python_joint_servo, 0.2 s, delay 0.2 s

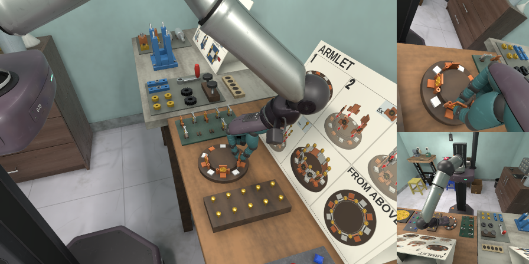R joints 1 80 -21 56 -140 -87 13, 544 -42 43, -4 4 -100, -74 67 5, 0, tips 15 38 124, 16 52 126, 6 45 62, -11 42 56, -22 42 51. Torso joints 808. Base. Camera 357 -486 525, 15 75 -64, 97 -24 -7
arm.servo_j([0.023, 1.400, -0.363, 0.969, -2.451, -1.520, 0.233])
arm.gripper.move(0.000)
arm.move_thumb(0.015, 0.038, 0.124)
arm.move_index(0.016, 0.052, 0.126)
arm.move_middle(0.006, 0.045, 0.062)
arm.move_ring(-0.011, 0.042, 0.056)
arm.move_little(-0.022, 0.042, 0.051)
torso.move(0.808)
base.move(0.000, 0.000, 0.000)

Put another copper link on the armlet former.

arm.servo_j([0.024, 1.416, -0.361, 0.961, -2.448, -1.510, 0.232])
arm.move_thumb(0.018, 0.050, 0.120)
arm.move_index(0.018, 0.040, 0.121)
arm.move_middle(0.007, 0.045, 0.062)
arm.move_little(-0.021, 0.041, 0.051)
